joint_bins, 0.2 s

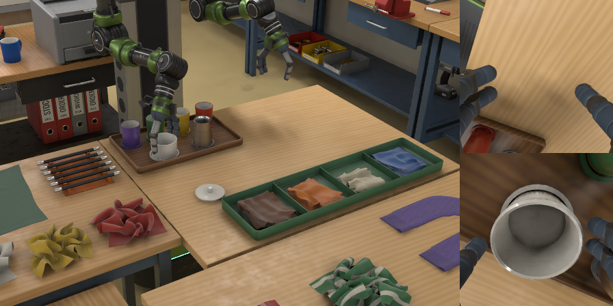R joints -11 -6 103 -36 -80 -113, 459 -211 59, 1 0 -100, -58 82 0, 100, tips 0 -59 145, 12 58 147, -12 58 147. L joints 5 -23 134 -12 -72 -163, 370 266 157, 0 0 -100, 92 38 0, 78, tips 0 48 145, 12 -47 146, -12 -47 146. Torso joints 711. Base. Camera 2008 -921 1003, -74 45 -50, 52 86 1

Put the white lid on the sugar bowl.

129 130 140 129 117 119 204 128 128 128 128 128 128 128 128 128 128 128 128 128 128 128 158 128 128 128 128 128 128 128 128 128 128 128 128 128
